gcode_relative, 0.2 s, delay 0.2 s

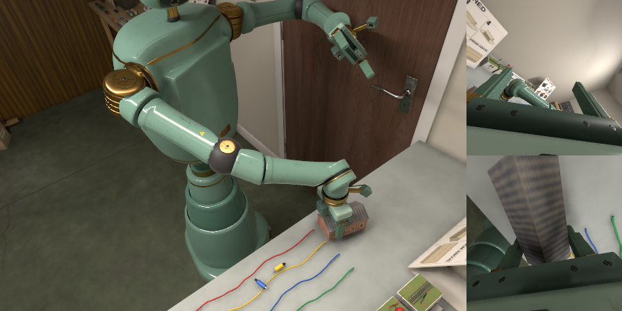R 573 -93 901, 1 0 -100, 77 -64 1, 72. L 519 149 1299, 56 -83 0, -53 -36 77, 110. Base. Camera 726 -659 1737, -48 56 -68, 83 55 -13

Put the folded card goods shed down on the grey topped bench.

T1 G91 G1 X0.7 Y0.0 Z-4.7 A0.0 B0.0 C0.0 S70.2
